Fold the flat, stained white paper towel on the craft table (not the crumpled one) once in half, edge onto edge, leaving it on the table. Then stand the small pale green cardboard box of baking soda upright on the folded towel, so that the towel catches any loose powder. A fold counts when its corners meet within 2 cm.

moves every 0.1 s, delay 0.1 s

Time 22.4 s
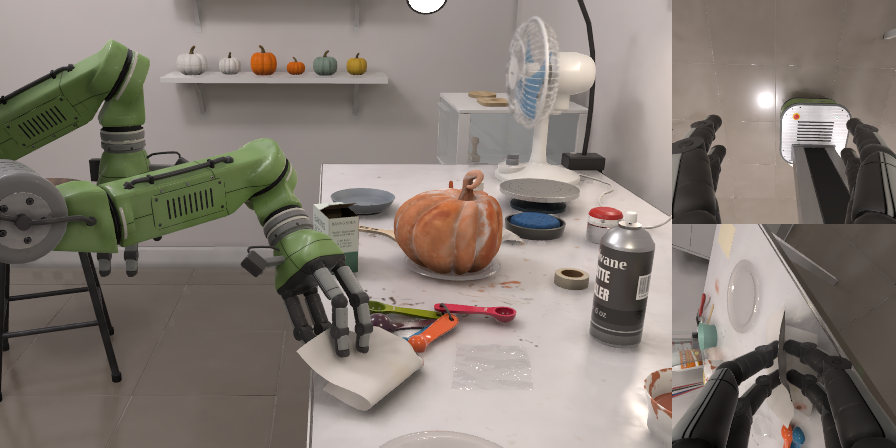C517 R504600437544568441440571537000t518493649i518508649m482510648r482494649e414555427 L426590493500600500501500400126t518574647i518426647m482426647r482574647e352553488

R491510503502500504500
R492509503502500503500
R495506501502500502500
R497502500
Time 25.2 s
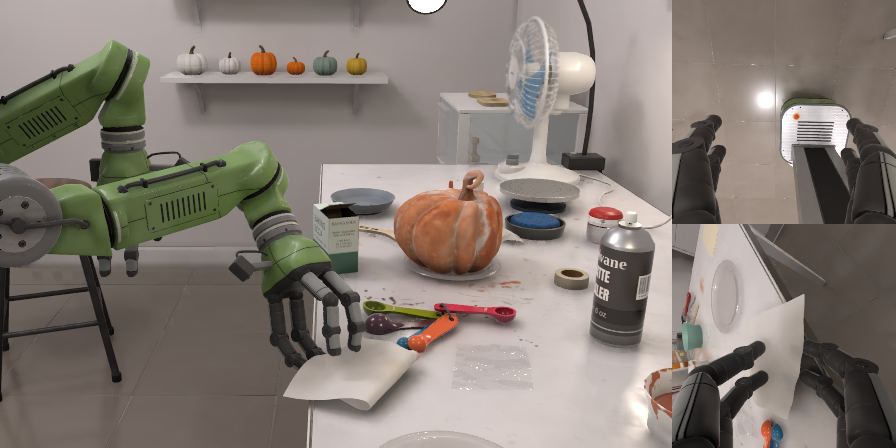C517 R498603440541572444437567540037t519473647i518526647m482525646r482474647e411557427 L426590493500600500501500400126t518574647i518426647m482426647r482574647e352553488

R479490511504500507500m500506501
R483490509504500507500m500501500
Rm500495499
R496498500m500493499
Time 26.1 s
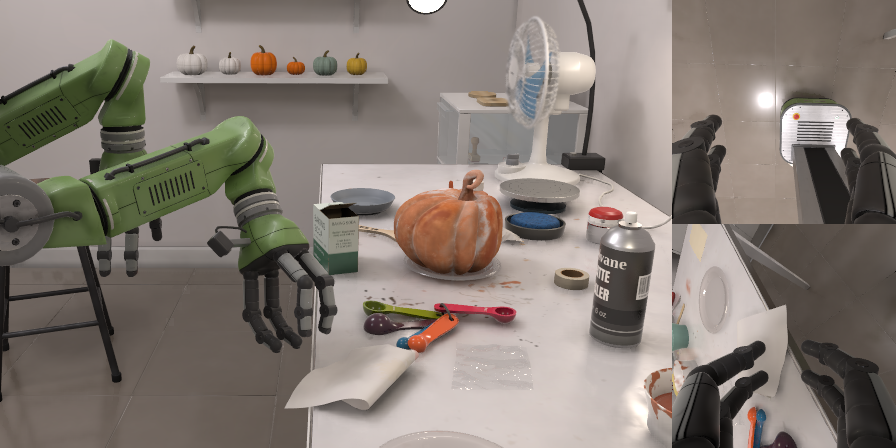C517 R490600445534578448431559543037t519473647i518526647m482527647r482474647e409556428 L426590493500600500501500400126t518574647i518426647m482426647r482574647e352553488

R488501478499479501500
R484501470498473501500
R484501469498472501500
R486503470498472501500
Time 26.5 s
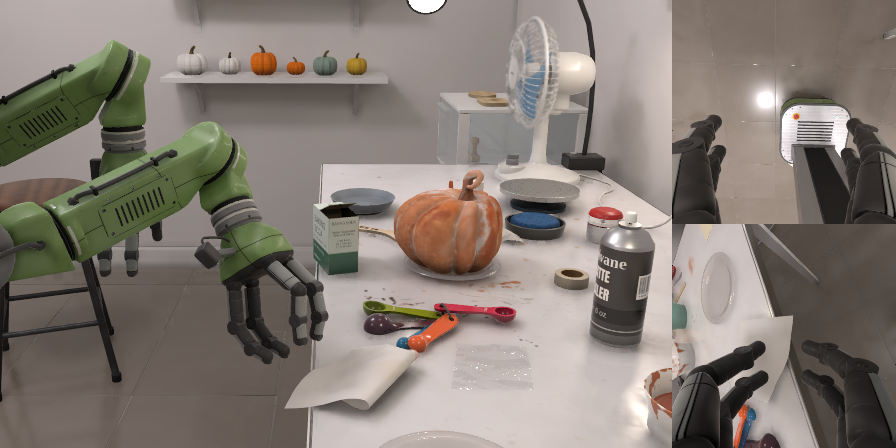C517 R487600439545578456422558524037t519473647i518526647m482527647r482474647e399566418 L426590493500600500501500400126t518574647i518426647m482426647r482574647e352553488

R490505471497471501500
R493507470497471501500
R496508470498472501500
R497508470498472502500
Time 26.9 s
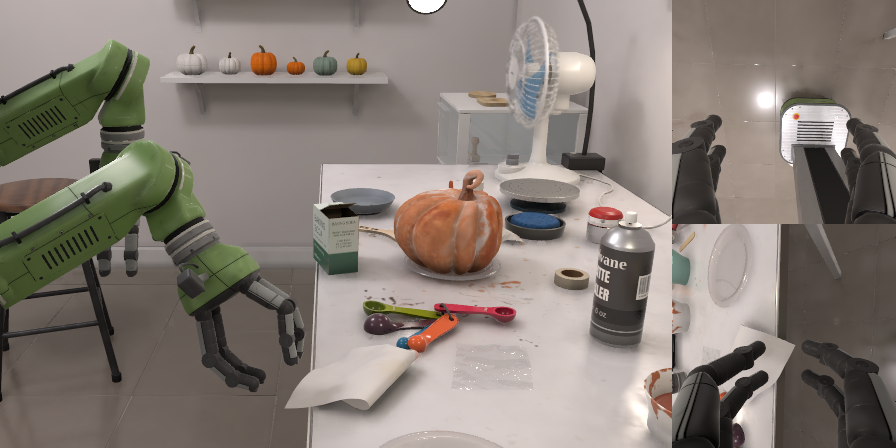C517 R483601428556578473418557493037t519473647i518526647m482527647r482474647e384574402 L426590493500600500501500400126t518574647i518426647m482426647r482574647e352553488

R498508472498473501500
R499505481499482500500
hold
R499500500500499500500
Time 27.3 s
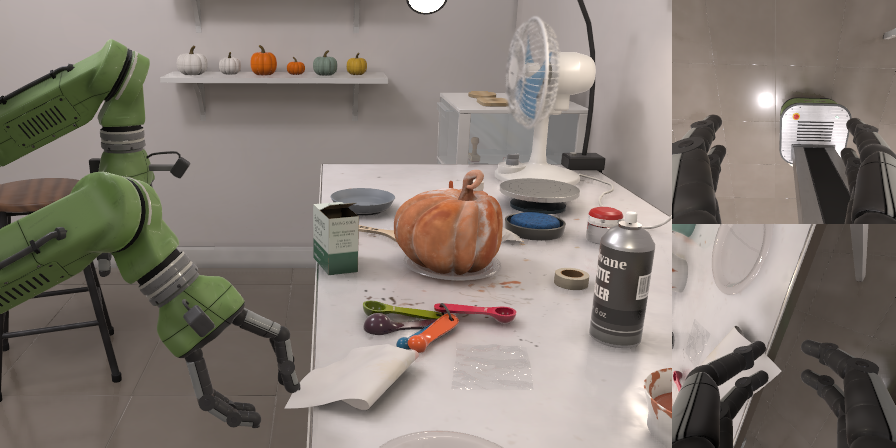C517 R483605417561579494426554460037t519473647i518526647m482527647r482474647e374577394 L426590493500600500501500400126t518574647i518426647m482426647r482574647e352553488

hold
R499501500
R500501500
R505505503
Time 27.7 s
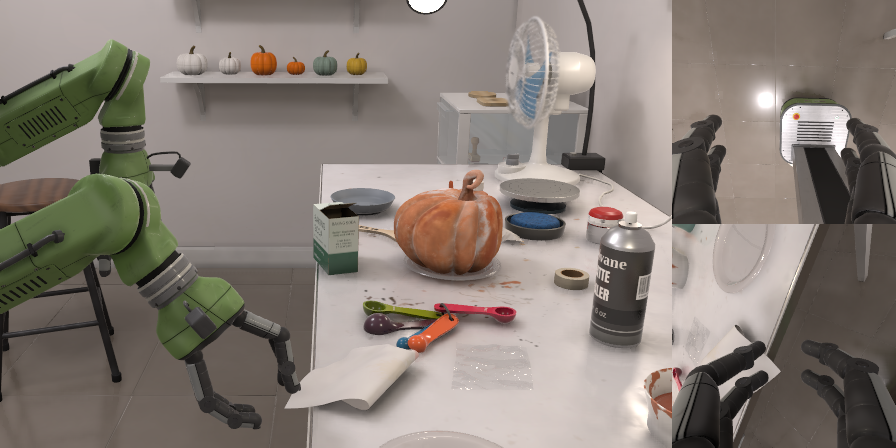C517 R483605417561579495426554459037t519473647i518526647m482527647r482474647e374577394 L426590493500600500501500400126t518574647i518426647m482426647r482574647e352553488

R512509508500501500500
R516511510
R516510510500501499500
R513507508
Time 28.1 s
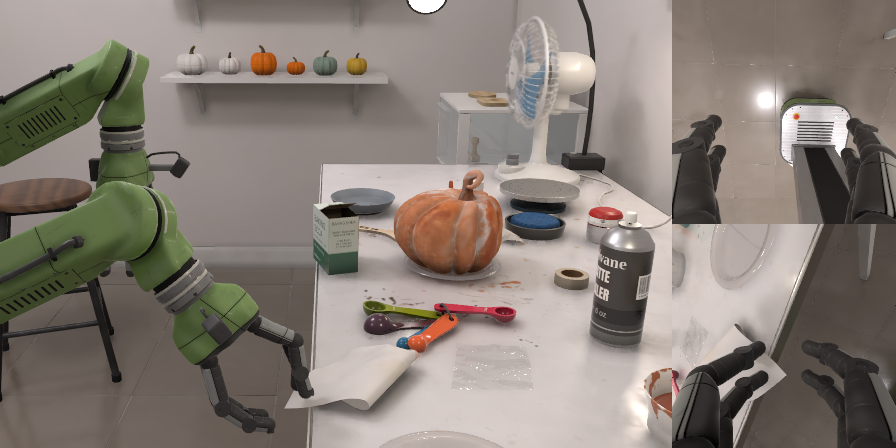C517 R487608419561579494426554460037t519473647i518526647m482527647r482474647e378576395 L426590493500600500501500400126t518574647i518426647m482426647r482574647e352553488

R511502507
R507499504500500500500
hold
hold
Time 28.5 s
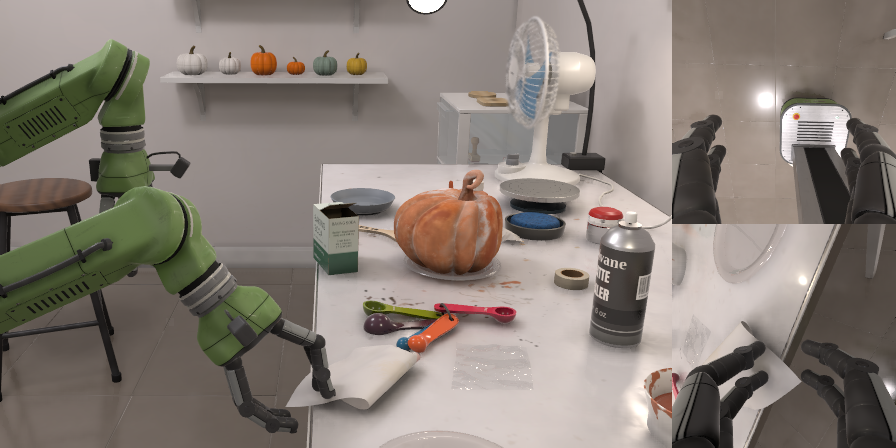C517 R492609422561579494426554460037t519473647i518526647m482527647r482474647e383576397 L426590493500600500501500400126t518574647i518426647m482426647r482574647e352553488

hold
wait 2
R499501501
hold
hold
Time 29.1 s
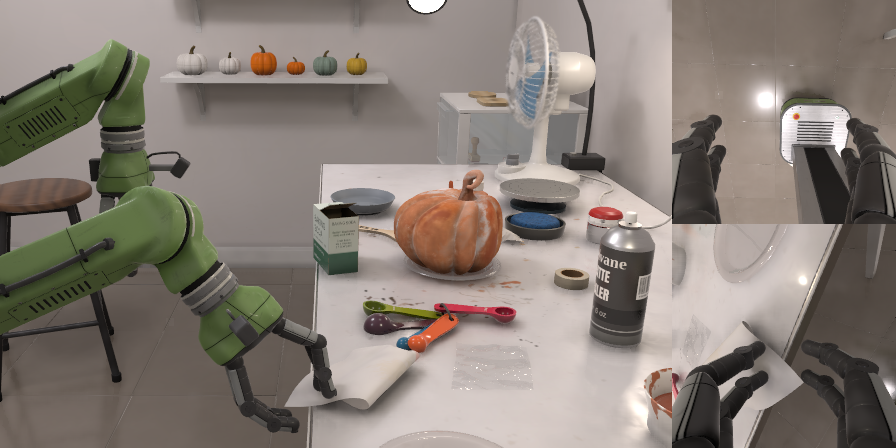C517 R492610423561579494426554460037t519473647i518526647m482527647r482474647e383576397 L426590493500600500501500400126t518574647i518426647m482426647r482574647e352553488

hold
R499499500t500505500i500495500m500494500r500505500
R498498499
R498497499t500505500i500495500m500494500r500505500
R498496499t500505500i500495500m500494500r500505500
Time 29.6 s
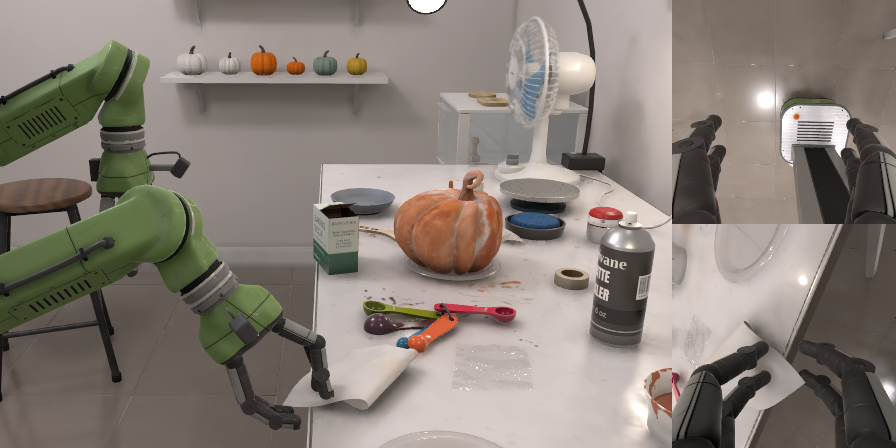C517 R492609422561579494426554460029t519478647i518522647m482522647r482478647e383576398 L426590493500600500501500400126t518574647i518426647m482426647r482574647e352553488

R498496499t500505500i500495500m500494500r500505500
R498497499t500505500i500495500m500494500r500505500
R498498499t500505500i500495500m500494500r500505500
R497498499t500505500i500495500m500494500r500505500
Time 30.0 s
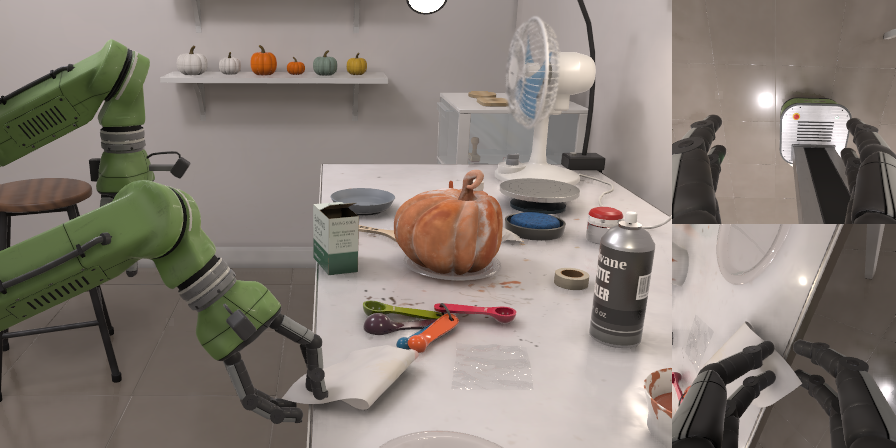C517 R492608422561579494426554460018t519483647i518517647m482516647r482483647e383576397 L426590493500600500501500400126t518574647i518426647m482426647r482574647e352553488

Rt500505500i500495500m500494500r500505500
R497499499t500505500i500495500m500494500r500505500
Rt500505500i500495500m500494500r500505500
R498499499t500505500i500495500m500494500r500506500
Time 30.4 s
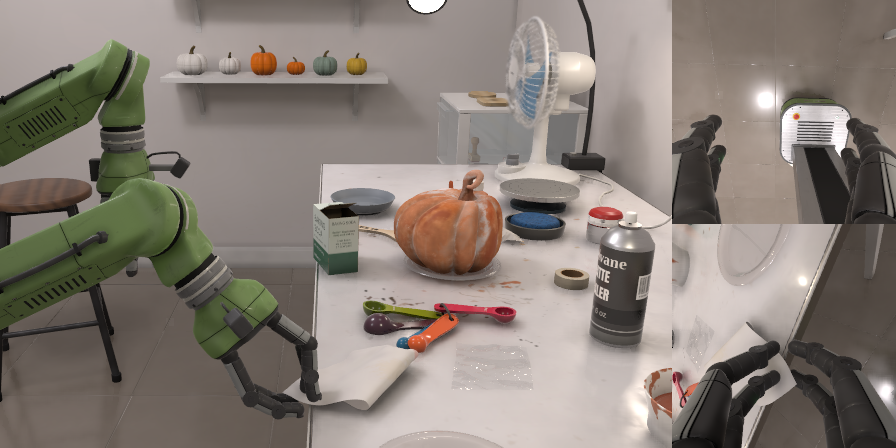C517 R491607422561579494426554460006t519489647i518512647m482509647r482488647e382576397 L426590493500600500501500400126t518574647i518426647m482426647r482574647e352553488

Rt500505500i500495500m500494500r500506500
Rt500505500i500494500m500493500r500506500
Rt500505500i500494500m500494499r500507499
Rt500506499i500493499r500509498
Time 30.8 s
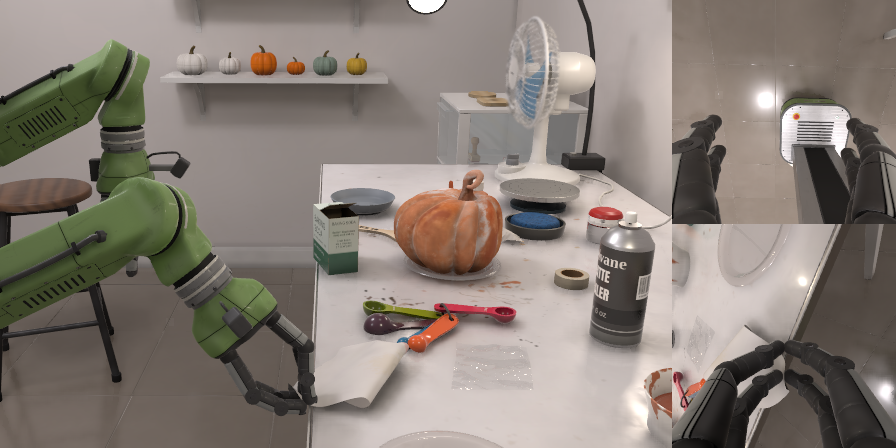C517 R491607422561579494426554460000t519494647i518508647m482506648r482491648e382576397 L426590493500600500501500400126t518574647i518426647m482426647r482574647e352553488

Rt500503499i500495498m500492497r500507497
R499501500500500501500t500507496i500489495m500487494r500513494
R501500500496500510500t500511495i500484492m500482491r500518492
R503498501492499522500t500512494i500482491m500480490r500520490
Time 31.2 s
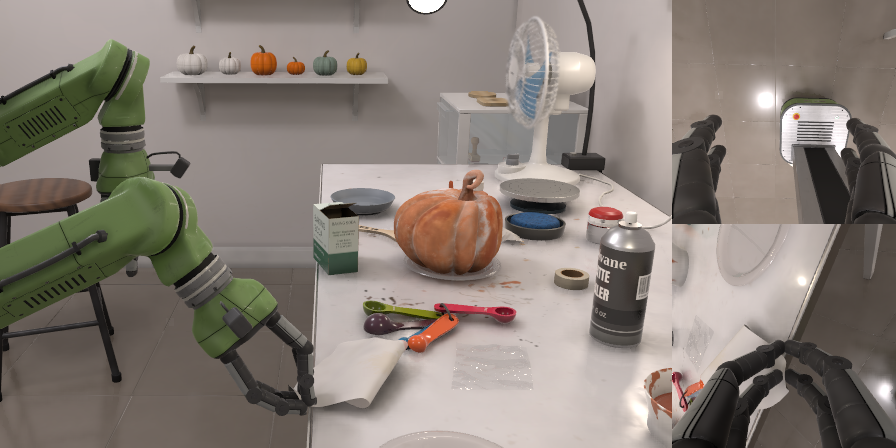C517 R491607422560580494425553460000t519495647i518507648m482506649r482491649e382576397 L426590493500600500501500400126t518574647i518426647m482426647r482574647e352553488

R505497502489499530500r500520491
R507496503488499532500
R507496504488499532500
R506496504488500532500
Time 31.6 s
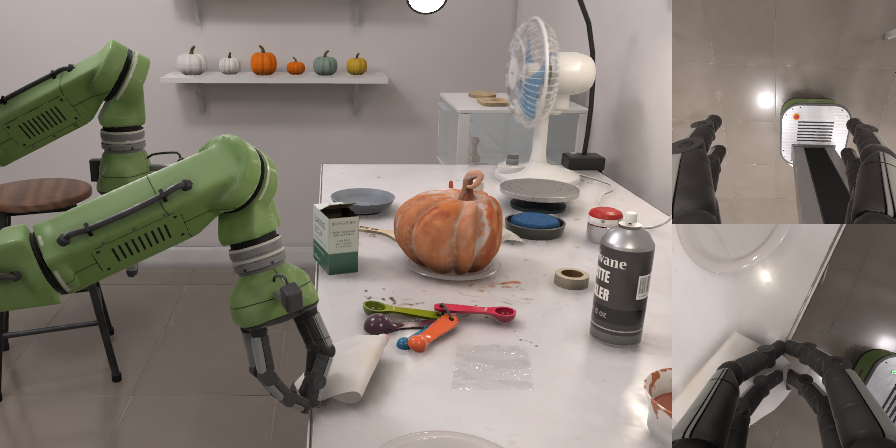C517 R493607422524595480412513454000t519496647i518507648m482506649r482492648e403566405 L426590493500600500501500400126t518574647i518426647m482426647r482574647e352553488

R504498502489500526500
R503498501492500518500
R501499501494500512500
R501499501494500511500
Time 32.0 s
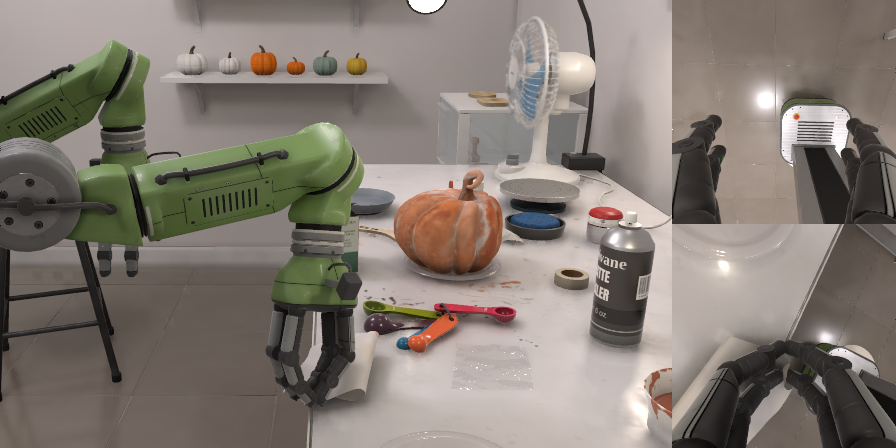C517 R494606423492594467414477454000t519496647i518507648m482506649r482492648e424547414 L426590493500600500501500400126t518574647i518426647m482426647r482574647e352553488

R501500501494500511500
R499499500495500508500
R497499499498500504500
hold
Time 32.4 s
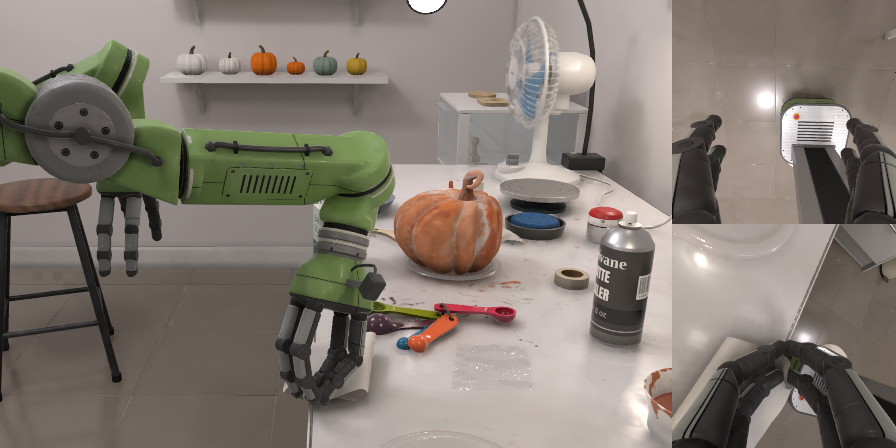C517 R495606424479589460418462457000t519496647i518507648m482507649r482493648e436532420 L426590493500600500501500400126t518574647i518426647m482426647r482574647e352553488

R495498497
hold
hold
hold
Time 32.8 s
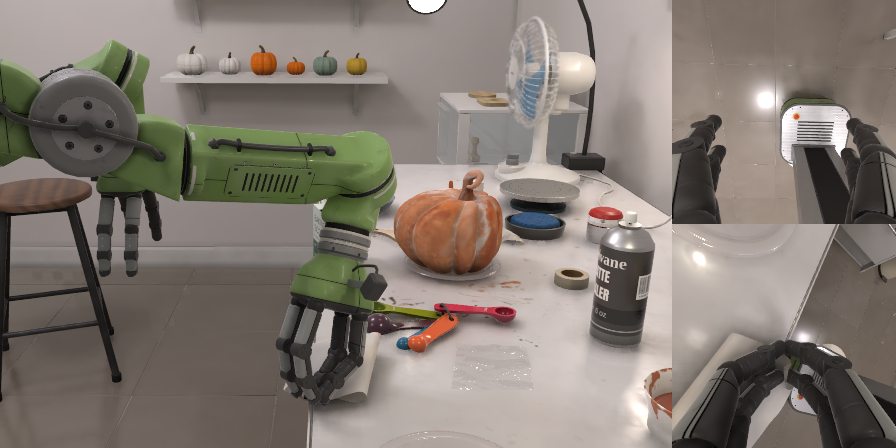C517 R495606424479589460418462457000t519496647i518507648m482507649r482493648e437530420 L426590493500600500501500400126t518574647i518426647m482426647r482574647e352553488

hold
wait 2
R496498498501496498500t500509495i500485492m500482491r500516492
R497498498502492496500t500499498i500497496m500495495r500504496
R497498498504490494500t500486499i500511498m500510497r500489498
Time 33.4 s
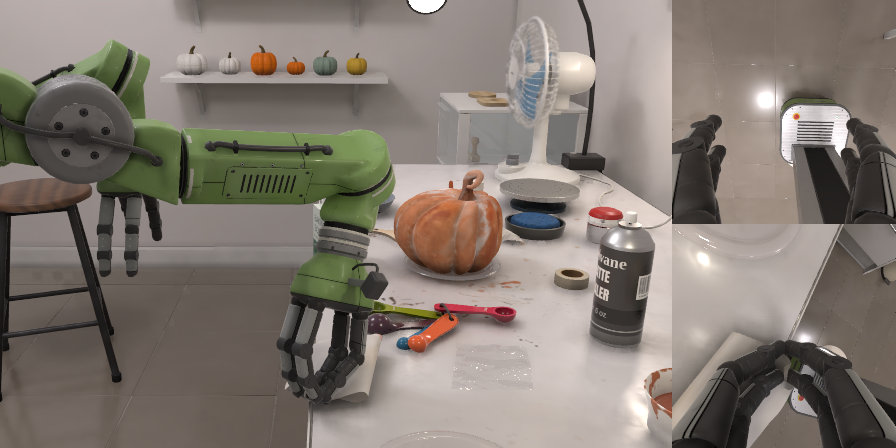C517 R495606424482590460419464454000t519496647i518506648m482507649r482493648e436532420 L426590493500600500501500400126t518574647i518426647m482426647r482574647e352553488

R497497498505490492500t500482500i500517500m500517498r500483499
R497497499507491491500t500484501i500517501m500519499r500481500
R497498500508491492500i500511501m500512500r500489500
R498499500508491494500m500505500r500496500
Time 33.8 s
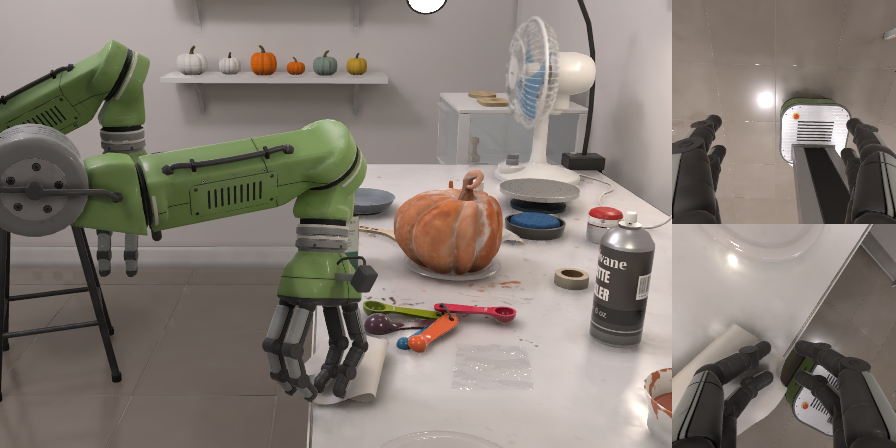C517 R496605424498594467423477440027t519478647i518521647m482522646r482478646e426544416 L426590493500600500501500400126t518574647i518426647m482426647r482574647e352553488

R498500500508491497500
R499500500508492502500
R500501500507494505500
R500504499506498509500
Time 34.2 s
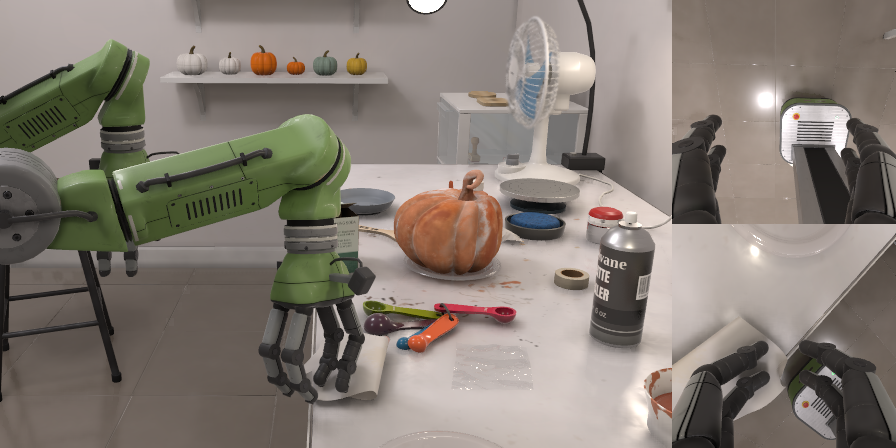C517 R496605425503597477430486430032t519477647i518524647m482524646r482476646e420549411 L426590493500600500501500400126t518574647i518426647m482426647r482574647e352553488

R500505499505500511500
R500504498505501510500
R499504498504502507500
R500503497502506504500e517484499
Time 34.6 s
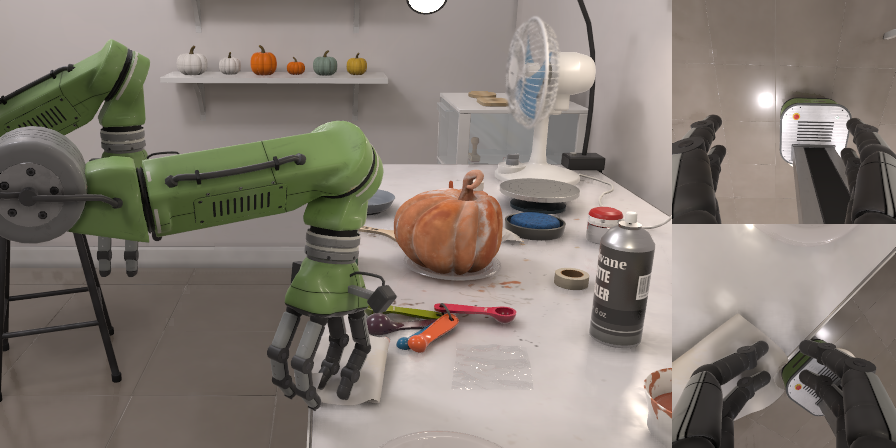C517 R496606425491598484433482428031t519477647i518524647m482524646r482477646e428544411 L426590493500600500501500400126t518574647i518426647m482426647r482574647e352553488

R502503496501510502500t500498500
R504503495500512501500r500499501
R505503495500513500500
R505503495500513500500t500496501r500498501
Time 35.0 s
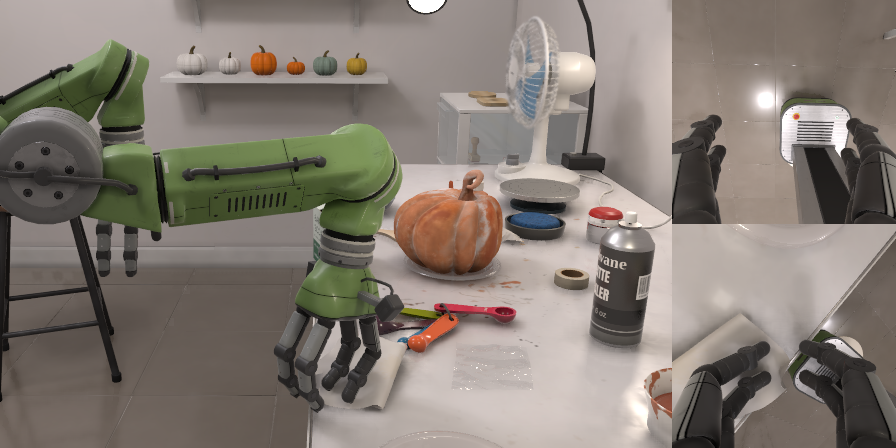C517 R499607424485598488424481437030t518478646i518524647m482524646r482478646e432539410 L426590493500600500501500400126t518574647i518426647m482426647r482574647e352553488

R504503495499512500500r500497501
R501502496499507500500t500495501r500496501
hold
R496503498500501500500t500495502
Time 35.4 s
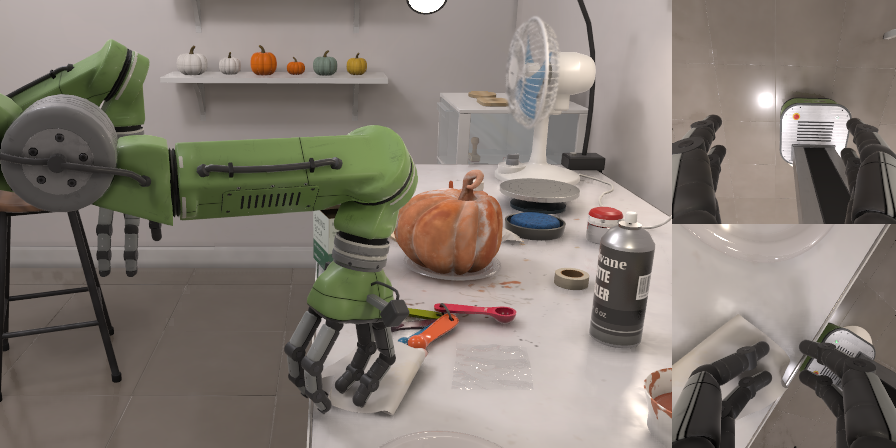C517 R501607423484598490417481448031t518477646i518524647m482524646r482478646e436536409 L426590493500600500501500400126t518574647i518426647m482426647r482574647e352553488

R496503498r500495502
Rt500495502
hold
Rr500495501
R496500499496501499500t500495501
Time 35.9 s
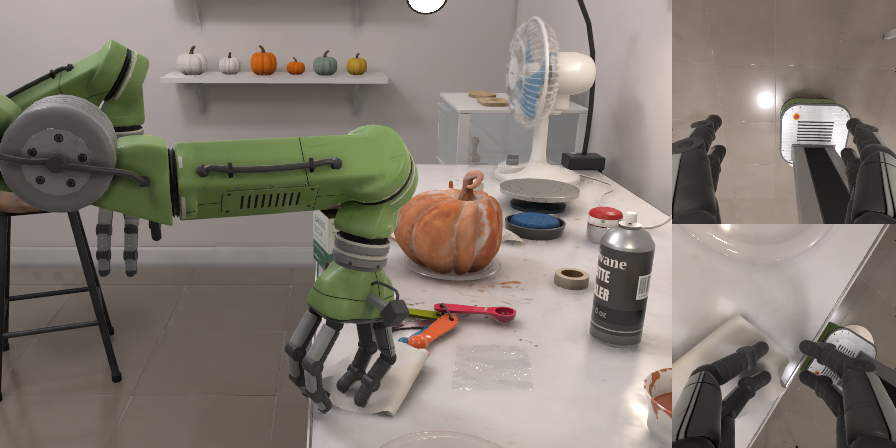C517 R501606423484598490416481448031t518477646i518524647m482524646r482477647e436536409 L426590493500600500501500400126t518574647i518426647m482426647r482574647e352553488

R496496499490503496500
R498493499484508495500t500496501
R501491499481512496500t500501500
R500492499485511498500t500503499i500497499m500499500r500502499
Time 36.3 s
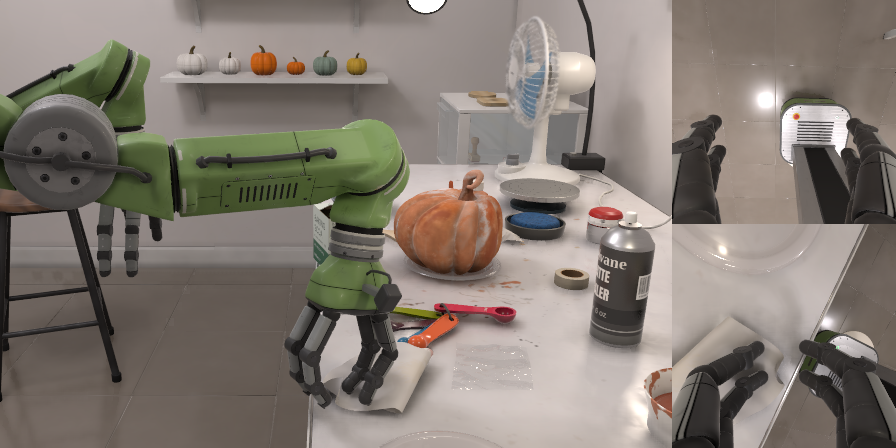C517 R502605423487597480413479455036t518472647i518524647m482524646r482474647e435536412 L426590493500600500501500400126t518574647i518426647m482426647r482574647e352553488

Rt500507498i500492498m500493499r500510498
R495498498498501499500t500503499i500501500m500499500r500503499
Rt500501500i500502500m500501500
Ri500502501m500501501r500499501
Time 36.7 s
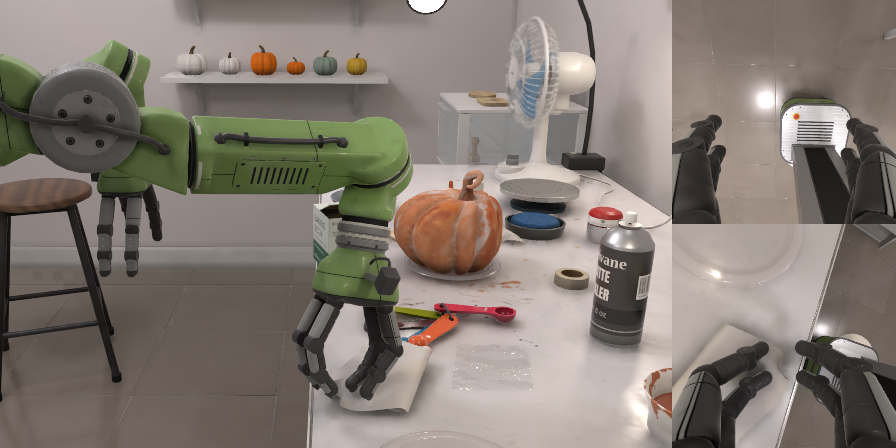C517 R503604423486594468409476467028t518477646i518521646m482521646r482478646e439528417 L426590493500600500501500400126t518574647i518426647m482426647r482574647e352553488

R495499498501499497500t500504500i500496500m500496500r500504500
R496499497503498492500i500496500m500496500e482534492 Le506502500
R495498496504498488500t500505500i500496500m500495500r500505500
R495498496504498488500t500504500i500496500m500496500r500505500
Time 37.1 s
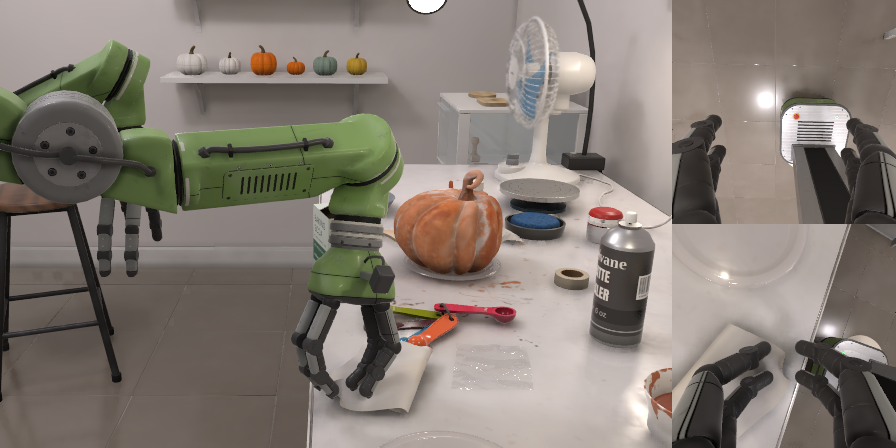C517 R503603423494595470408483465023t518480646i518519646m482519646r482480646e435535415 L426590493500600500501500400126t518574647i518426647m482426647r482574647e352553488

R499498496502497494500t500504500i500496500m500496500r500505500
R503501495500496500500t500504500i500496500m500495500r500505500
R504501496499497502500t500504500i500496500m500495500r500505500
Rt500504500i500496500m500495500r500505500
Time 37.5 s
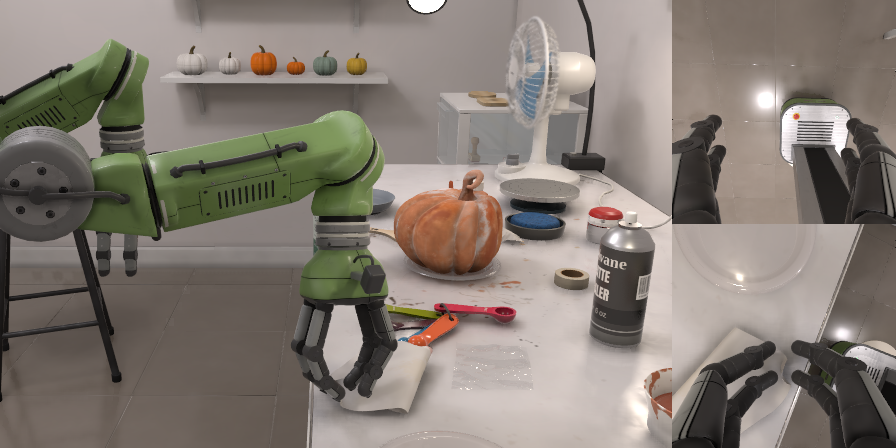C517 R504603421501596472409490460015t518485646i518515646m482515646r482486647e429544413 L426590493500600500501500400126t518574647i518426647m482426647r482574647e352553488

R498499499500499500500t500504500i500496500m500495500r500505500
Rt500504500i500496500m500495500r500505500
Rt500504500i500496500m500495500r500505500
Rt500504500i500496500m500495500r500505500
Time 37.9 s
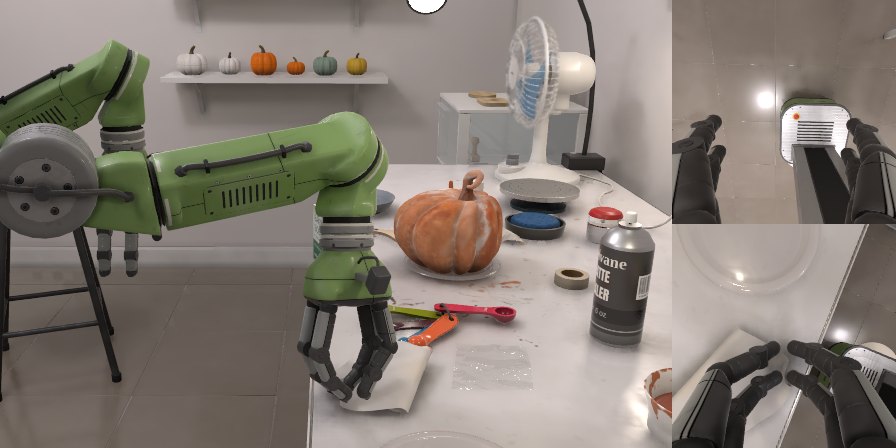C517 R505603421501596472409490459005t518490646i518511646m482509647r482491647e430543413 L426590493500600500501500400126t518574647i518426647m482426647r482574647e352553488

Rt500504500i500496500m500495500r500505500
Rt500504500i500496500m500494499r500506499
Rt500504500i500495500m500493499r500507499
Rt500505500i500495500m500493499
Rt500505500i500494500m500497499r500503499
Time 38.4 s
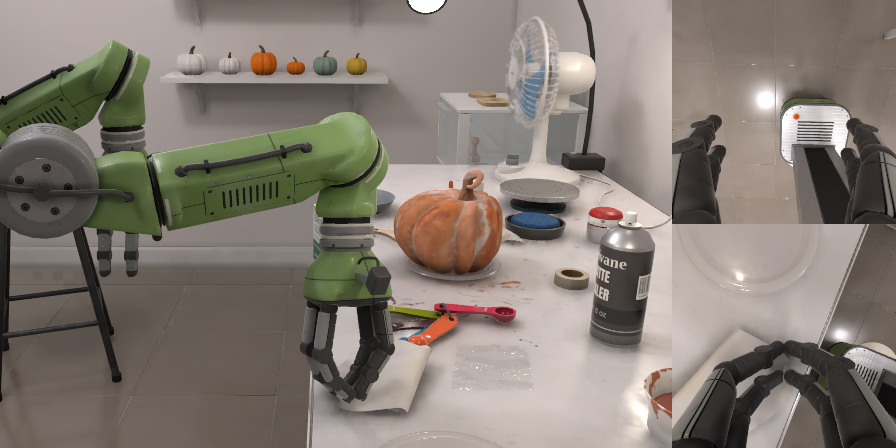C517 R505603421501596472409490459000t518494647i518507647m482507648r482493648e430543413 L426590493500600500501500400126t518574647i518426647m482426647r482574647e352553488

Rt500502499i500497498m500494497r500506497
Rt500506497i500490496m500488495r500513495
Rt500510495i500485493m500483493r500518492
R497499499t500512495i500482492m500480491r500521491
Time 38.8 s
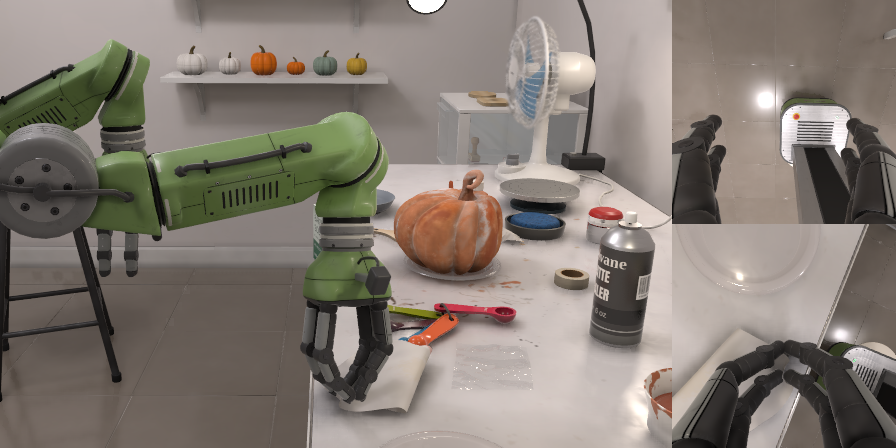C517 R505603421501596472409490460000t518495647i518507648m482507648r482493648e430543413 L426590493500600500501500400126t518574647i518426647m482426647r482574647e352553488

R496499498t500512494r500520490
hold
hold
Rt500511495
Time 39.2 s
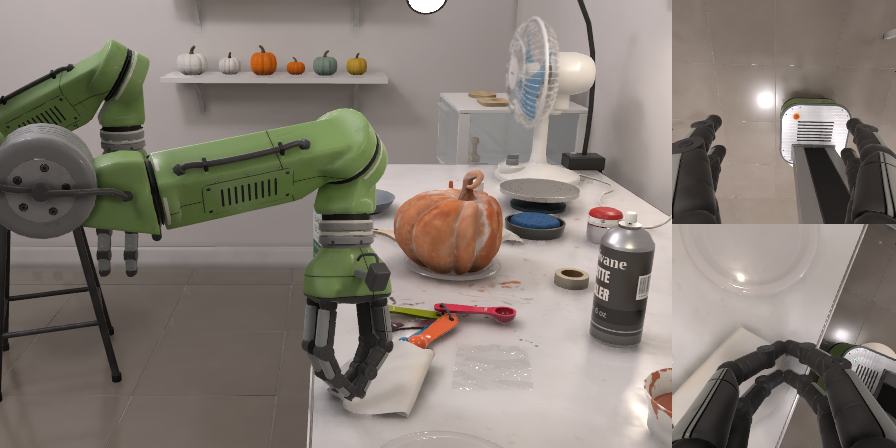C517 R505602422502596473409490459000t518496647i518506648m482505648r482493648e429543413 L426590493500600500501500400126t518574647i518426647m482426647r482574647e352553488

hold
R497500498
hold
hold
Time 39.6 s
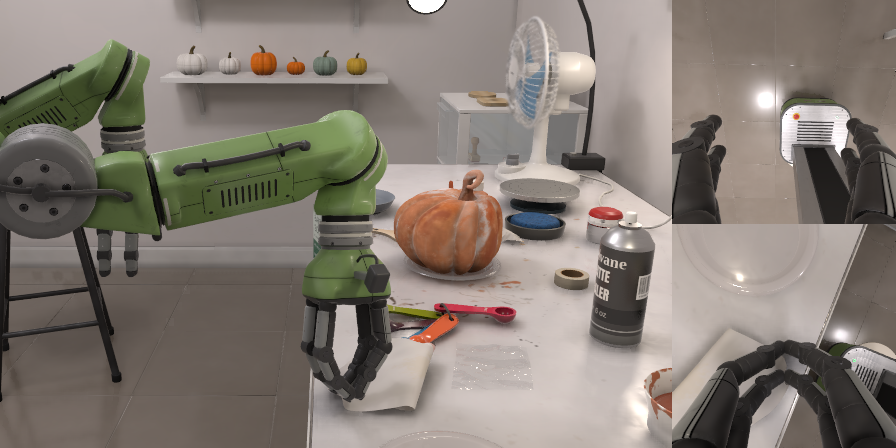C517 R504603421502596472409490460000t518496647i518506648m482506648r482495648e429543413 L426590493500600500501500400126t518574647i518426647m482426647r482574647e352553488

hold
R495503502499495504500
R494506502497490506500
R494506502496489506500
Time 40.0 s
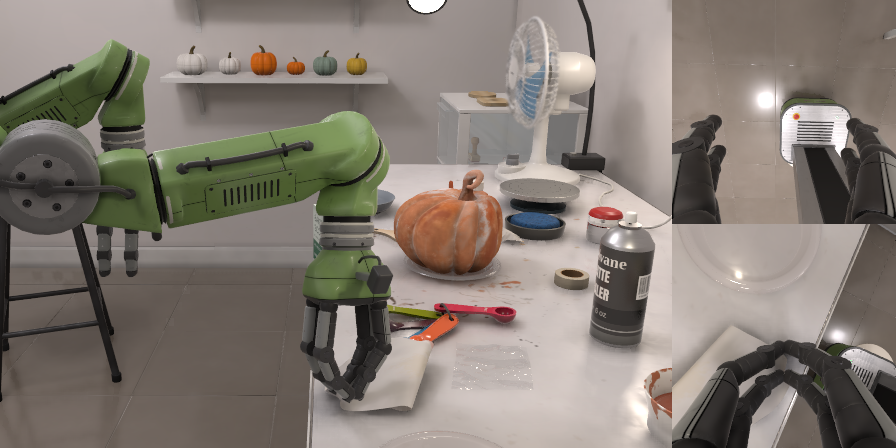C517 R504603421500596472410488457000t518496647i518506648m482505648r482494649e430542413 L426590493500600500501500400126t518574647i518426647m482426647r482574647e352553488

R494506502496490504500
R493506501497490503500
R493504501498491503500
R493505500499494502500
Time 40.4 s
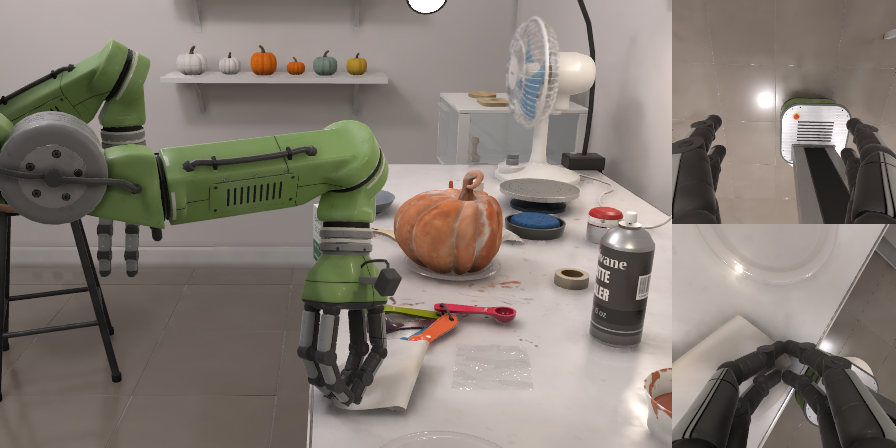C517 R503605422498594467420479444000t518496647i518506648m482505648r482492649e431540415 L426590493500600500501500400126t518574647i518426647m482426647r482574647e352553488

Rr500522490
hold
hold
hold
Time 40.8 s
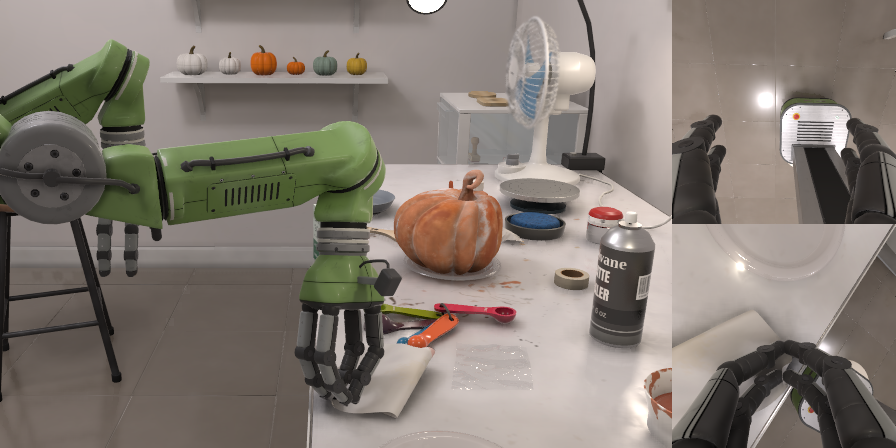C517 R503606423498594467422478441000t518496647i518506648m482506648r482493649e431541416 L426590493500600500501500400126t518574647i518426647m482426647r482574647e352553488

hold
hold
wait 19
R494502499500499500500
R493501500501498499500t500506496i500489494m500487493r500515493
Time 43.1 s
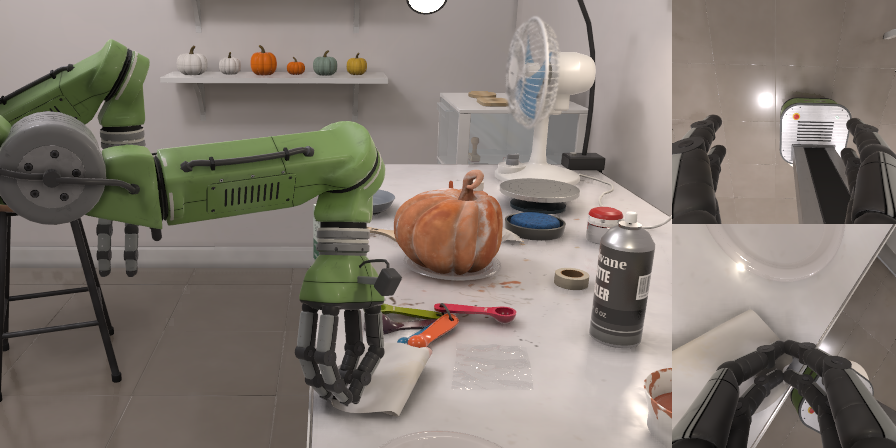C517 R503606423498594467422478441000t518496647i518506648m482506648r482493649e430541416 L426590493500600500501500400126t518574647i518426647m482426647r482574647e352553488

R494499500502499497500t500493498i500503497m500503497r500499496
R496497499503500495500t500483500i500515499m500515499r500486498
R498494499504500494500t500482500i500518500m500518499r500483498
R498492499504500494500m500517500r500483500
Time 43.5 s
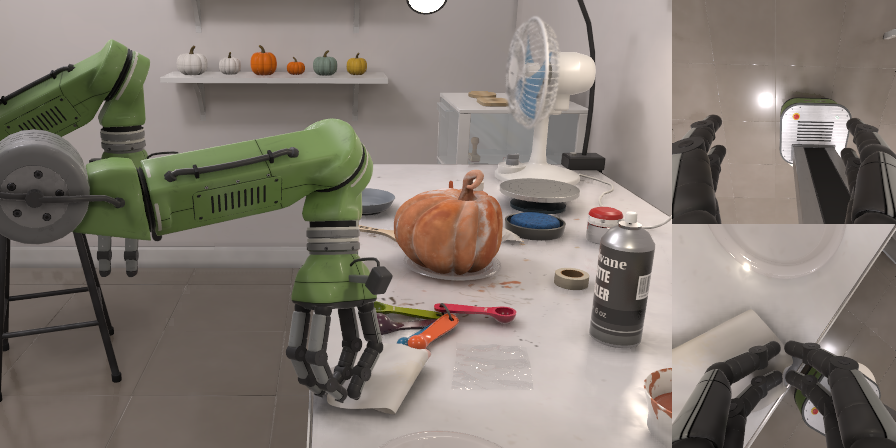C517 R502605423504595470422484440011t518485646i518512646m482512646r482488646e426545414 L426590493500600500501500400126t518574647i518426647m482426647r482574647e352553488

R499494500503500496500m500509500r500491500
R499497500501500499500m500503500r500497500
R500501500499500502500
R500505501497500503500
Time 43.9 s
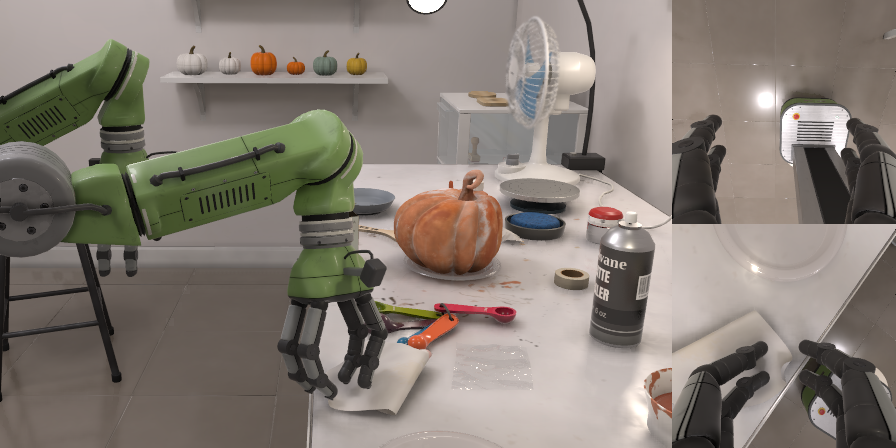C517 R502603423508596473421490439032t518476647i518524647m482524646r482475646e424548413 L426590493500600500501500400126t518574647i518426647m482426647r482574647e352553488

R500507501496500504500
R499507500496500505500
hold
hold
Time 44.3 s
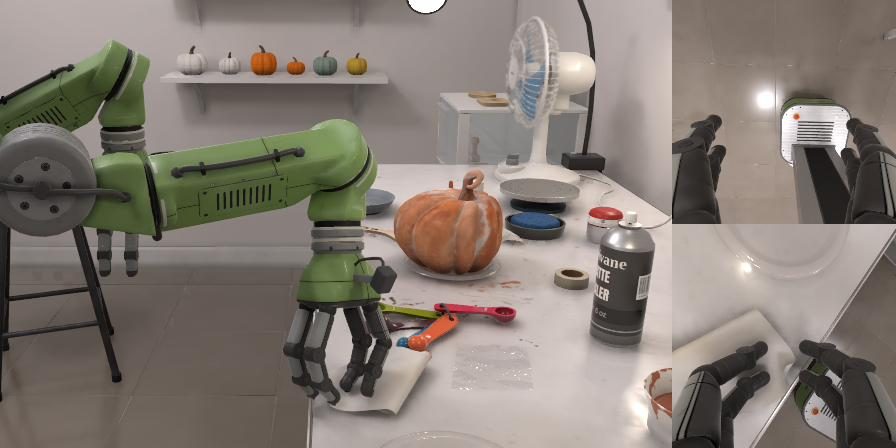C517 R503605424501595468422481440032t518476647i518524647m482524646r482476646e428543415 L426590493500600500501500400126t518574647i518426647m482426647r482574647e352553488

hold
Rr500499501
R497501499499498500500
R498500500492490500500
R500499501485482499500r500499501
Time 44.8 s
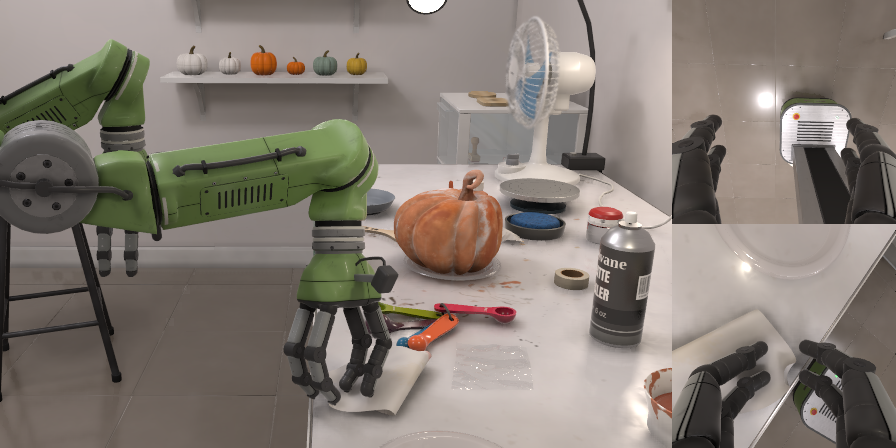C517 R503605424502594467424481439032t518476647i518524647m482524646r482477646e428543415 L426590493500600500501500400126t518574647i518426647m482426647r482574647e352553488

R500499502484477498500
R500500501487476499500
R500500500491477500500r500498502
R501501499495480500500
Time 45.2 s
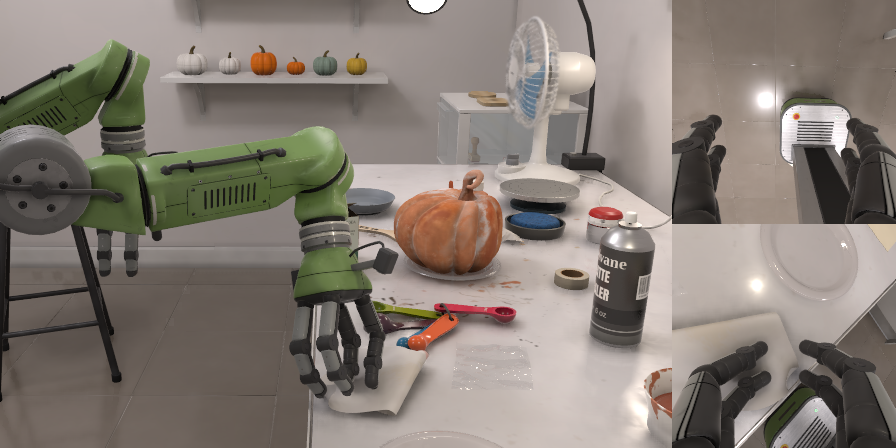C517 R504604425516587453445468423032t518476647i518524647m482524646r482477646e424545419 L426590493500600500501500400126t518574647i518426647m482426647r482574647e352553488

R500501498498487500500r500497502
hold
Rr500496501
R498502499
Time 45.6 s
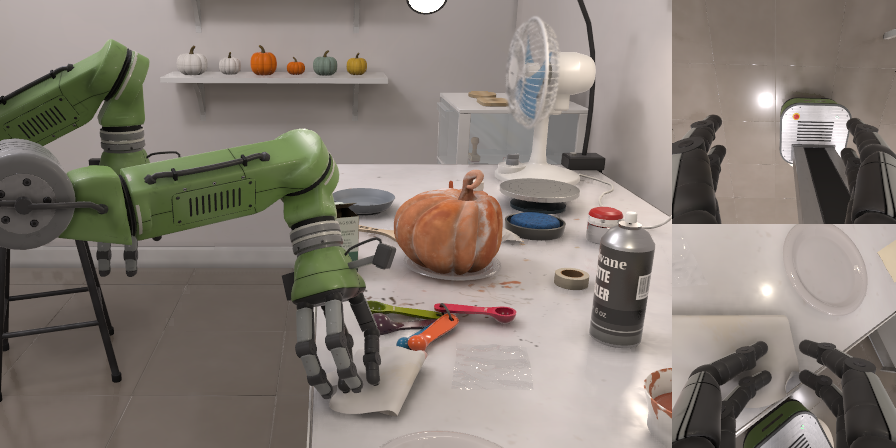C517 R505604425524585453457466416032t518476647i518524647m482524646r482478647e421548419 L426590493500600500501500400126t518574647i518426647m482426647r482574647e352553488

Rt500503500i500497500m500498500r500502500
R498502500t500508500i500491500m500492500r500509500
R499503501t500512500i500487500m500488500r500511500
R499503501501500499500t500510500i500492500m500489500r500505500
R499502501504500498500t500505500i500494500m500495500r500504500
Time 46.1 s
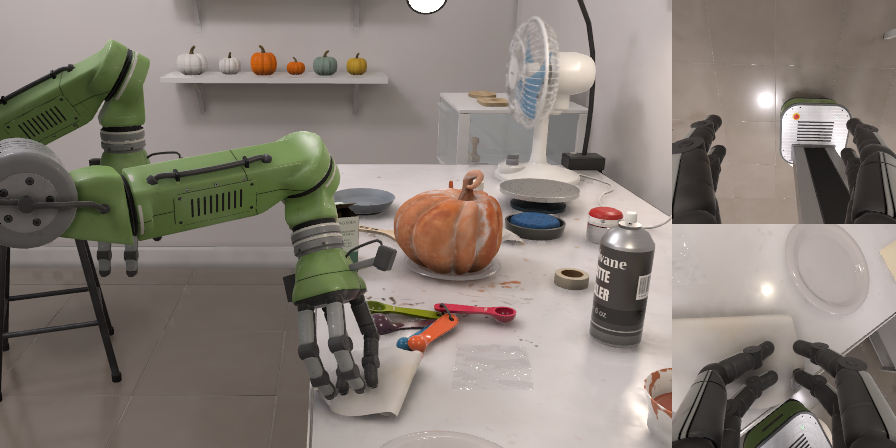C517 R506605425523585453457466416015t518485647i518515647m482517647r482487646e421548419 L426590493500600500501500400126t518574647i518426647m482426647r482574647e352553488

R499501501507500496500i500497499
R499502500510500495500t500504498i500492497m500494498r500507498
R499502499512500494500t500501500i500499500m500498500r500499501
R498502498514500493500t500503499i500496499m500496499r500502500
